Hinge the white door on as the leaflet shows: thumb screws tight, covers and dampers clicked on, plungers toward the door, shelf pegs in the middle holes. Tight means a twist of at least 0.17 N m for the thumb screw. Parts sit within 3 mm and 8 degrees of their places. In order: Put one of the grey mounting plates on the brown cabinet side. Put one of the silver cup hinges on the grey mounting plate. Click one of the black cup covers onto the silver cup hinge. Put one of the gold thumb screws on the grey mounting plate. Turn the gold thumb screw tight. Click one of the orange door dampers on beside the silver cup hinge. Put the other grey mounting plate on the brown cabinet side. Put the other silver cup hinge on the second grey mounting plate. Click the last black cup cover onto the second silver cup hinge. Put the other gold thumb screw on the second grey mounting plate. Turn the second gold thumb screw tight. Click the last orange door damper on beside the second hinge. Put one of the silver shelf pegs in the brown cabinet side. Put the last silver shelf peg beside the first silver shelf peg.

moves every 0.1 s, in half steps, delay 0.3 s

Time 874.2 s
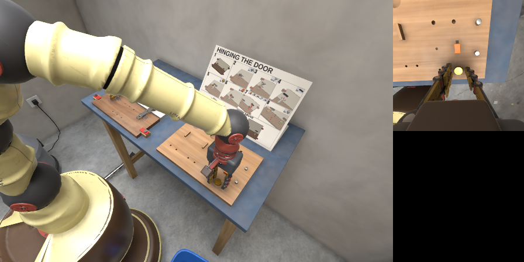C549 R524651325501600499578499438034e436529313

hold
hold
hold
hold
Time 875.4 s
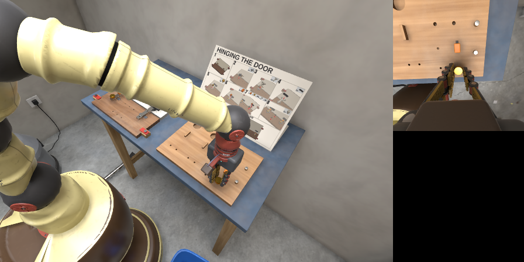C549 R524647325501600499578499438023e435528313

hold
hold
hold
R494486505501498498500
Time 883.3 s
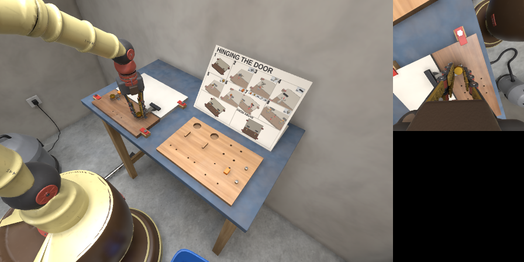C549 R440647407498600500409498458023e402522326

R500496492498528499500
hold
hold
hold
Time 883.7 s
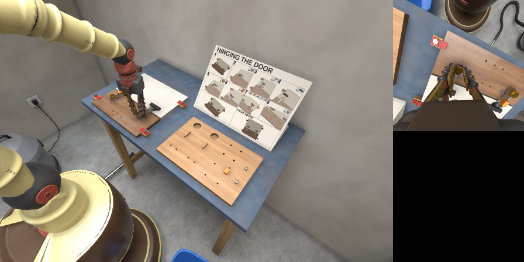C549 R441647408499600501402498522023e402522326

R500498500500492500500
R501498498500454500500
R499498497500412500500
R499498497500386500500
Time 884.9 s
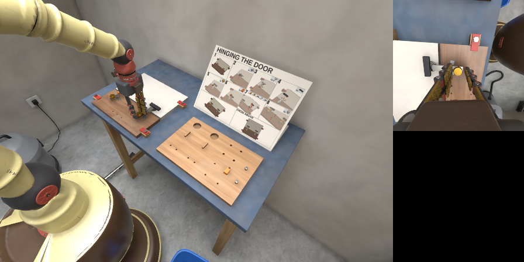C549 R439647405500600499456499410034e402522326

R501496496500380500500
R501496496500380500500
R501496498500380500500
R501498498498382499500
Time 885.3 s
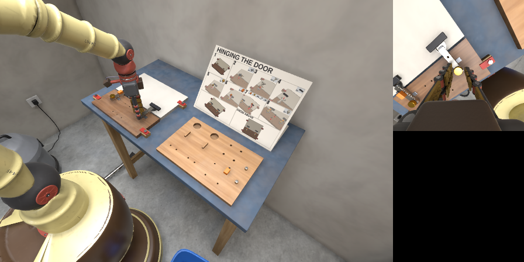C549 R440647404501600499537499407034e402522326

R501496498498382499500
R499496497500380500500
R499496497500380500500
R499498496500380500500
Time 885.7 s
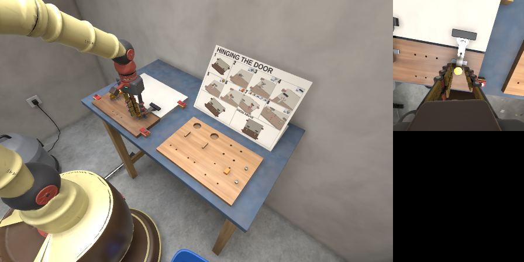C549 R441647404502600500594498465034e402522327

R501498498500382500500
R501498498500382500500
R501496498500380500500
R499496496500380500500
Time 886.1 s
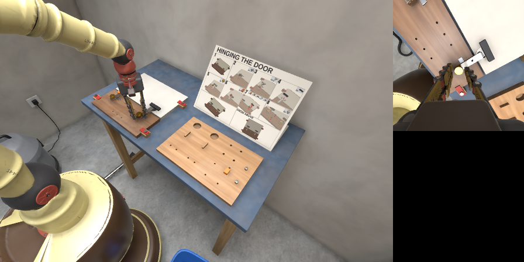C549 R442647405502600501589498546034e402522327

R501496496500380500500
R501498498500380500500
R501498498500382500500
R501496498500382500500
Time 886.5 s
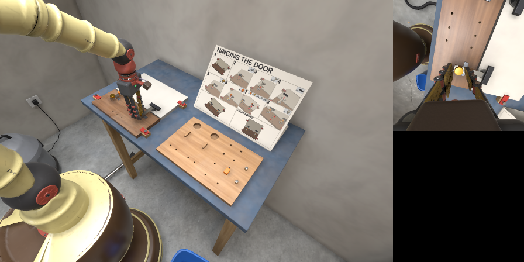C549 R442647406500600501525499597034e402522327

R499496497500388500500
R501496498500426500500
hold
hold
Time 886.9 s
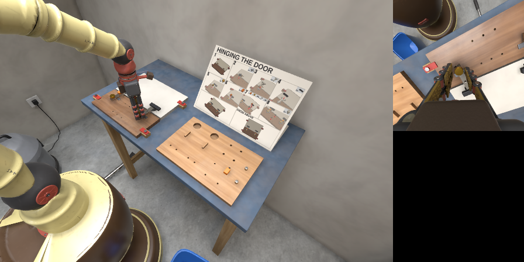C549 R442647407499600501445499584034e402522327

R499496496502500501466
hold
R499498497500500500500
R501498498
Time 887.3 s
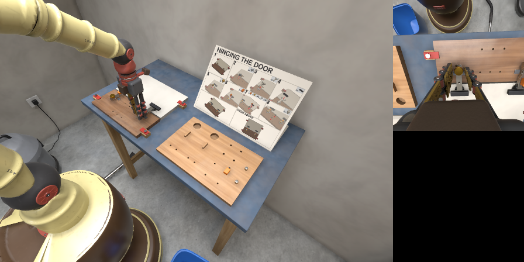C549 R441647407499600500421499562034e402522327

hold
hold
hold
hold
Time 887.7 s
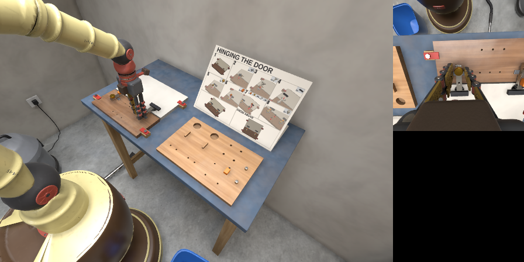C549 R441647407499600500421499561028e402522327

hold
hold
hold
hold
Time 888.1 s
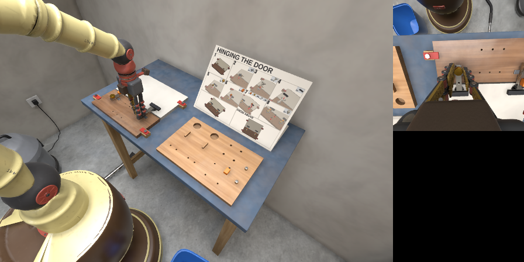C549 R441647407499600501421499561023e402522327

R503496497500546500500
R503496497500594500500
R503496497500618500500
R503496497500620500500
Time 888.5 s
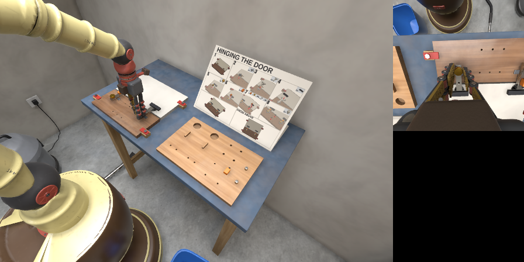C549 R441647407499600501422499563023e402522327

R504496495500620500500
R502496494501622498500
R502496494501622498500
R502496494500622500500
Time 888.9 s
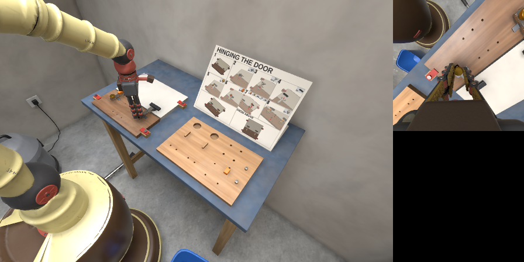C549 R442647407499600501491499600023e402522327

R502496494500620500500
R502496494500620500500
R502496492498620499500
R502496492500622500500
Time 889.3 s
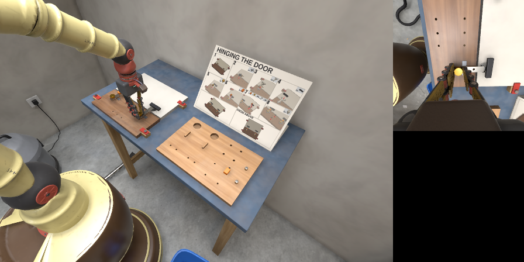C549 R442647406501600502568498573023e402522326

R500496492500622500500
R500496492500622500500
R500496494497620501500
R498496493497620501500
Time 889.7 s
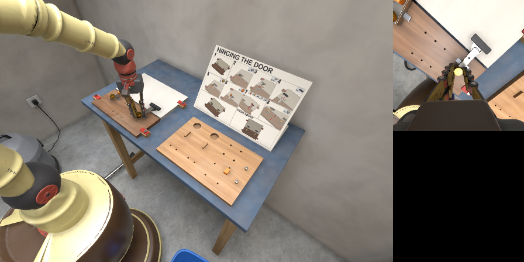C549 R442647405502600501600498498023e402522326

R498496493499620502500
R498496493500622500500
R498496493500622500500
R498496493499620502500
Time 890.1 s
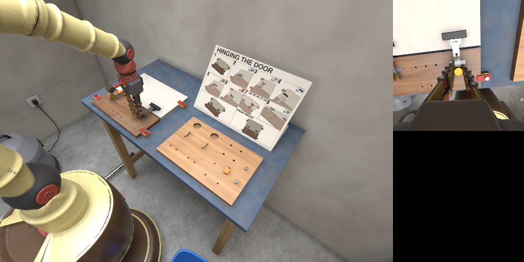C549 R441647405502600499566498425023e402522327

R497496495501620503500
R497496495502622501500
R497496495500622500500
R499496496500620500500
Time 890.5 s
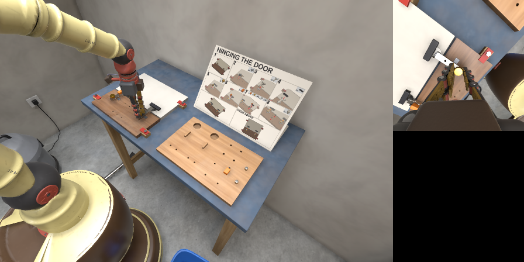C549 R440647405501600498489498401023e402522327

R499496496502620501500
R499496496502620501500
R499496496500622500500
R499496496500614500515
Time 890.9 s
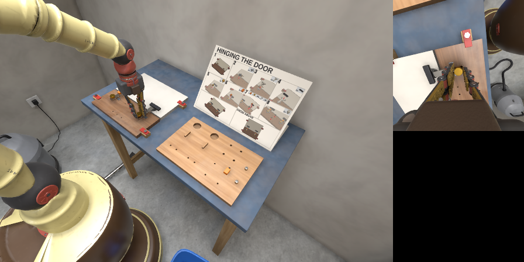C549 R440647406500600499419499442023e402522327

R501496496500574500511
R501496496500530500500
hold
hold
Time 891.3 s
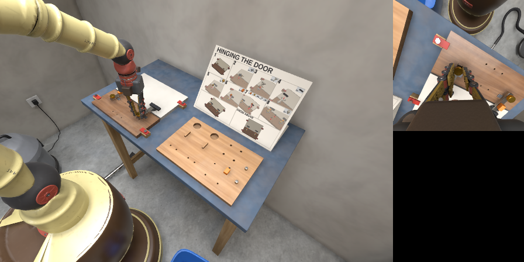C549 R440647407499600500402499518023e402522326

R501498498500500500500
R498498499500492500500
R499498497500454500500
R501496498500410500500
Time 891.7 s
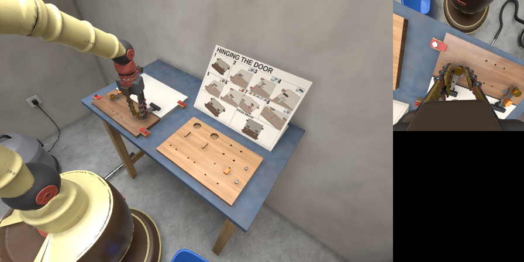C549 R441647407499600500403499524034e402522326

R501496496500386500500
R501496498500382500500
R501498498500380500500
R501498498500380500500
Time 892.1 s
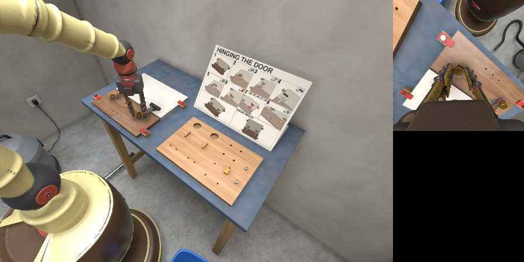C549 R440647407499600499401499483034e402522327

R501498496500380500500
R499496496500382500500
R499496497500382500500
R501496498500380500500
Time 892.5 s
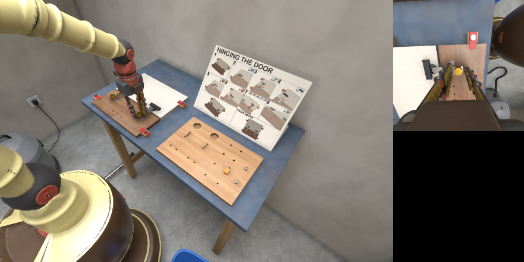C549 R439647406500600499447499416034e402522327

R501498498500380500500
R501498496500380500500
R501496496498380499500
R501496498498380499500
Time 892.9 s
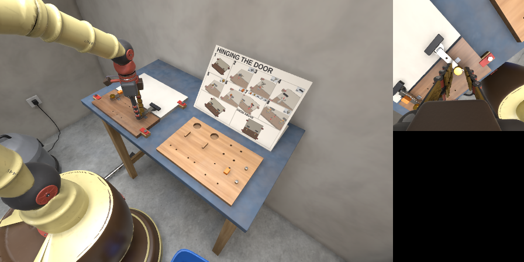C549 R440647405501600499527499404034e402522326

R501496498500382500500
R501498498500382500500
R501496496500380500500
R499496497500380500500
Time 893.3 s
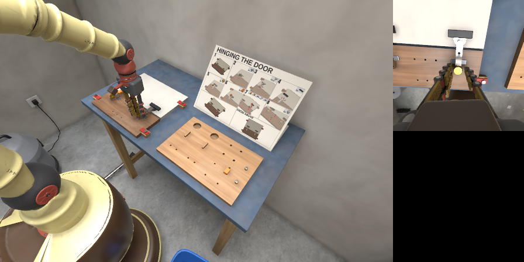C549 R441647404502600499590498456034e402522327

R501496498500380500500
R501498498500380500500
R501498498500380500500
R499498497500382500500
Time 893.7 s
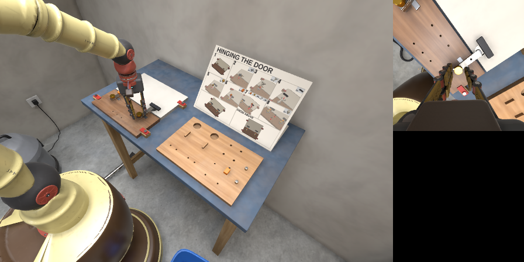C549 R442647404501600501593498537034e402522327

R499496497500382500500
R499496497500380500500
R501496498500380500500
R501498496500380500500
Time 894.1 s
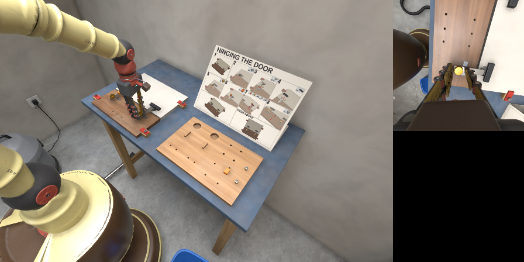C549 R443647406500600501535499594034e402522327

R501496496500382500500
R501496498500388500500
R501496498500428500500
R499498497500470500500
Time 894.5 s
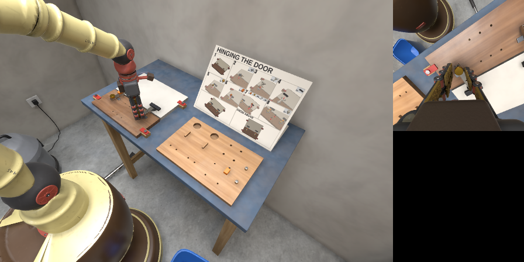C549 R442647407499600501454499589034e402522327

hold
R501496498502500501466
R501496496
hold
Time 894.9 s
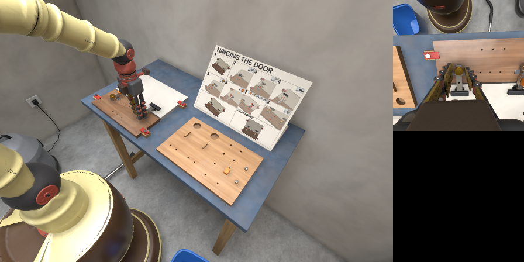C549 R441647407499600500421499561034e402522327

hold
hold
hold
hold
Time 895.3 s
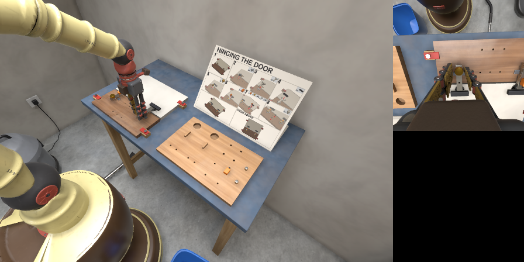C549 R441647407499600501421498561031e402522326

hold
hold
hold
hold
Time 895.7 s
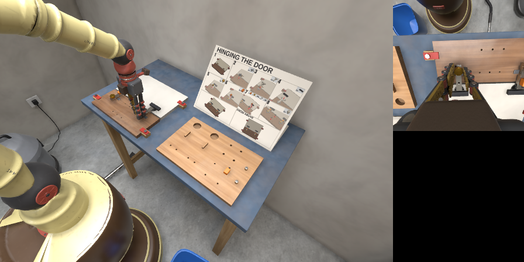C549 R441647407499600501421498561023e402522326

hold
R501498496500546500500
R501498496500592500500
R503498497500618500500
R503498497500620500500
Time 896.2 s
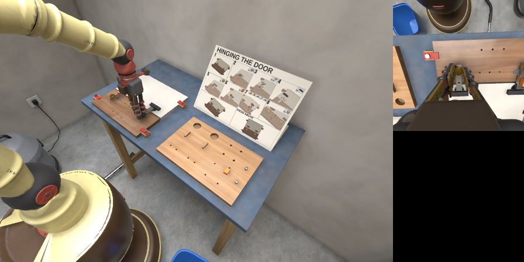C549 R441647407499600501421498561023e402522326

R504498495500622500500
R504498495500622500500
R504498495500622500500
R504498493500620500500
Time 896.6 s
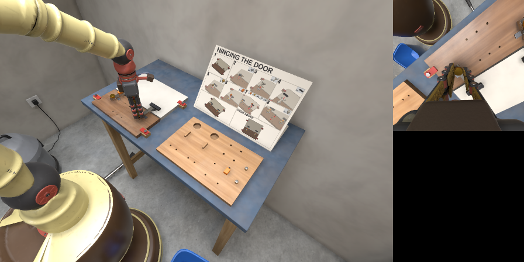C549 R442647407499600502480498598023e402522327

R502498492500620500500
R502498492498620499500
R502498492498622499500
R502498492498622499500
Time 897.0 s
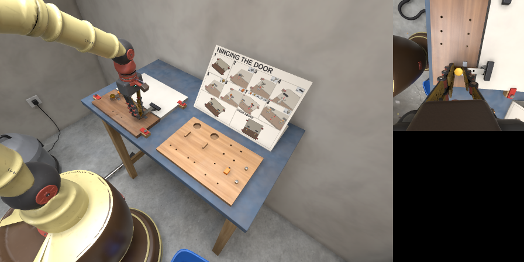C549 R442647406500600502560498580023e402522327

R500498492498622499500
R500498492498620499500
R500498492499620502500
R500498492499620502500
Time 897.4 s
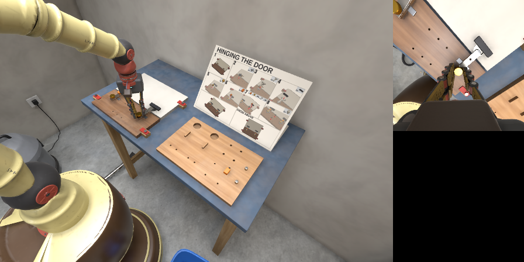C549 R442647405502600501600498509023e402522326

R499498491499622502500
R498498493497622501500
R498498493499620502500
R498498493499620502500
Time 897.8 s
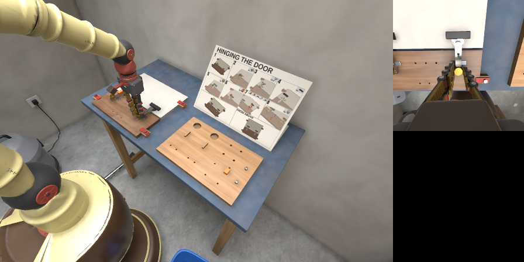C549 R441647405502600500573499432023e402522326

R497498495500620500500
R497498495500622500500
R497498495500622500500
R497498495500622500500
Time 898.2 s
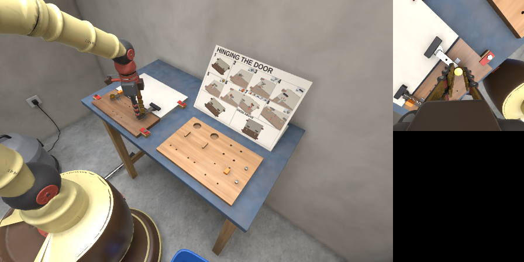C549 R440647405501600499499499400023e402522327

R499498497502620501500
R499498497502620501500
R499498497502620501500
R501498498500612500515
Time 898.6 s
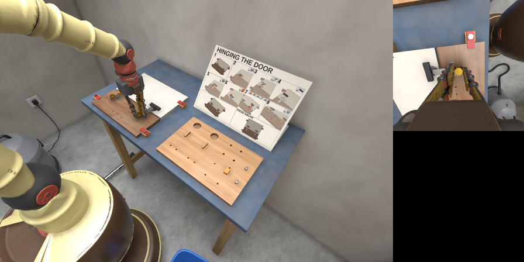C549 R440647406500600498425499434023e402522327

R501498498500574500511
hold
hold
hold
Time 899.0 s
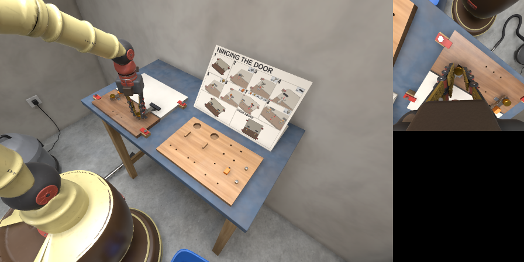C549 R440647407499600500401499510023e402522327

hold
R499496496500492500500
R499496496500454500500
R501496498500412500500
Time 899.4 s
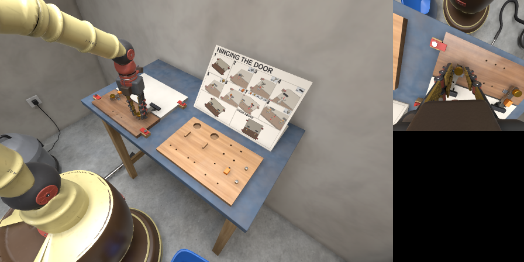C549 R441647407499600500403499523034e402522327

R501498498500386500500
R501498498500382500500
R499496496500380500500
R501496496500380500500
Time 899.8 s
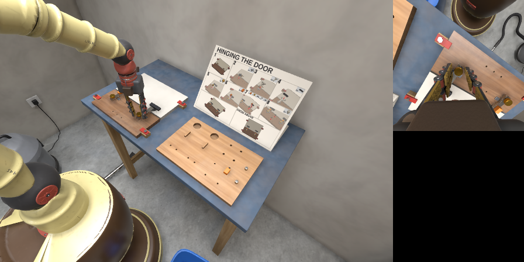C549 R440647407499600499400499494034e402522327

R501496496500380500500
R501498498499382502500
R501498498499382502500
R501498498500380500500
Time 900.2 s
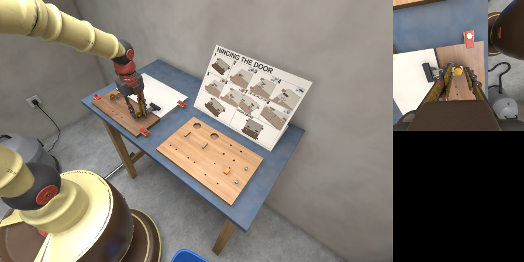C549 R439647406500600499438499422034e402522327

R501496498500380500500
R499496497500380500500
R501496498500382500500
R501498498500382500500
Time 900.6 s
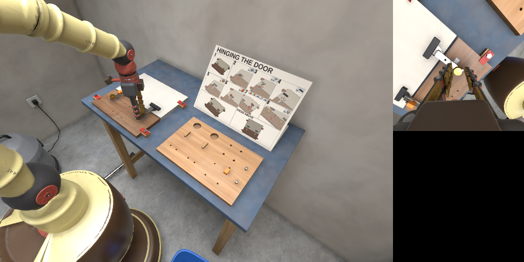C549 R440647405501600498516498401034e402522327

R501496498500380500500
R499498497500380500500
R499496497500380500500
R499498496500382500500
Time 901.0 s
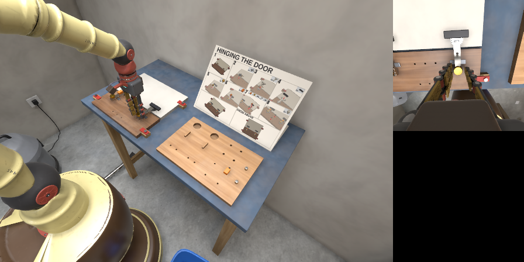C549 R441647404502600499584498446034e402522327

R501496496500382500500
R501498496500380500500
R501496498500380500500
R501498498500380500500
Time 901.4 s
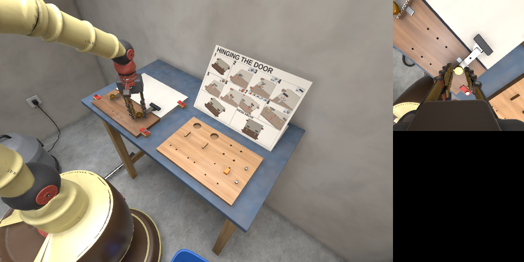C549 R442647404502600501596498526034e402522327

R501496498500382500500
R499496497500382500500
R499496497500380500500
R501498498500380500500
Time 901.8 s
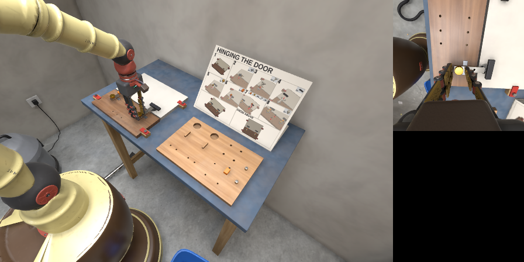C549 R443647405501600501545499589034e402522327

R501498498500380500500
R501498498500388500500
R501496496502428501500
R501496496502470501500
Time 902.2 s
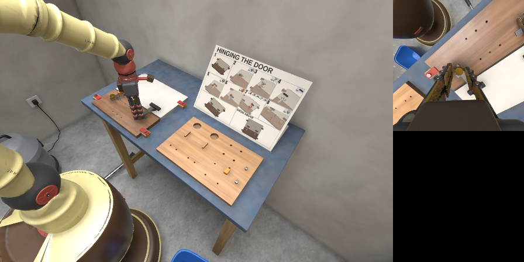C549 R442647407500600501464499593034e402522327

hold
R499498497500500500466
hold
hold
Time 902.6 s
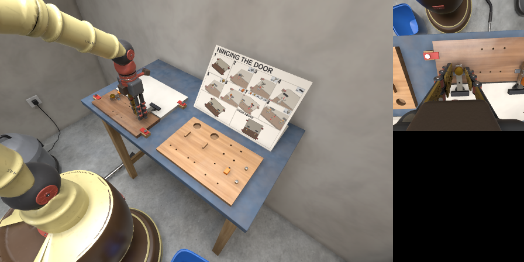C549 R441647407499600501421499562034e402522327

hold
hold
hold
hold
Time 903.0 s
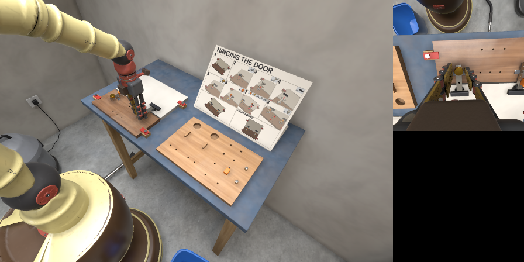C549 R441647407499600501421499562034e402522327

hold
hold
hold
hold
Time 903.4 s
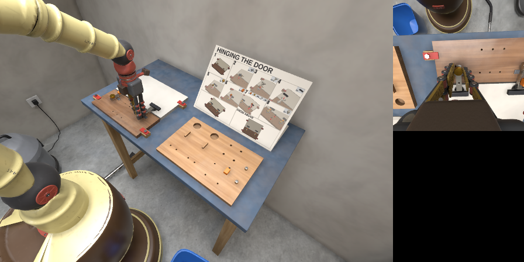C549 R441647407499600501421498562023e402522327

hold
R501496496500546500500
R501496496500594500500
R501496496500618500500
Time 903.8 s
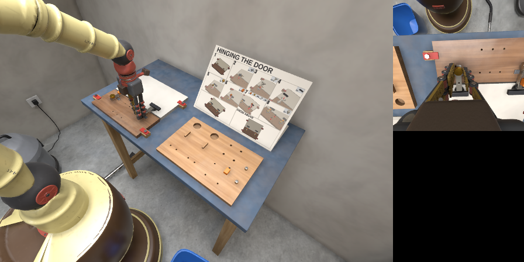C549 R441647407499600501421498562023e402522327

R504496495500620500500
R504496495500620500500
R502496494500622500500
R502496494500622500500
